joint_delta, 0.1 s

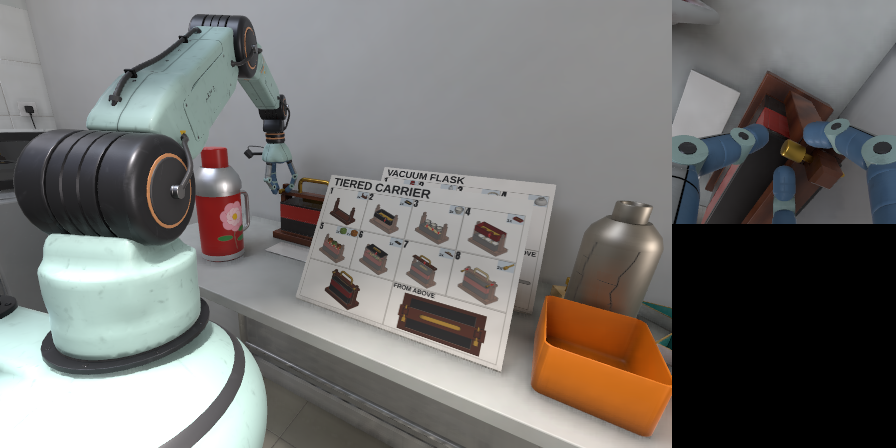R joints -13 48 59 -3 65 28, 648 136 1021, 7 -2 -100, 97 -24 7, 33, tips 0 -22 146, 22 13 146, -22 13 146. Torso joints 315. Base. Camera -258 -314 1238, 91 25 -32, 28 -96 3

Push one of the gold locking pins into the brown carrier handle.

R498487502500512501507t500499500i503503501m496505502 B500500500
